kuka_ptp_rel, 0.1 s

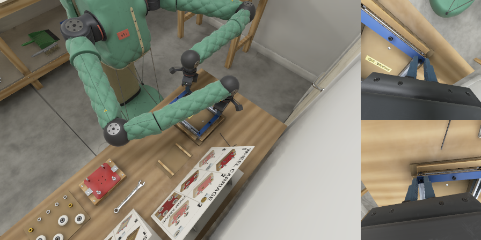R joints 80 24 -76 95 81 -100 62, 798 14 69, 0 0 -100, 12 -99 0, 16. L joints 87 34 -87 125 -92 93 -62, 578 17 69, 0 0 -100, -45 89 0, 16. Torso joints 595. Base. Camera 1018 -549 974, -32 37 -87, 74 67 2

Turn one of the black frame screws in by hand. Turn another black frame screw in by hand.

R: PTP_REL {A1 0.19, A2 0.00, A3 -0.29, A4 -0.07, A5 0.20, A6 0.18, A7 -11.57}
L: PTP_REL {A1 -0.25, A2 -0.03, A3 0.28, A4 -0.01, A5 -0.03, A6 0.23, A7 11.58}
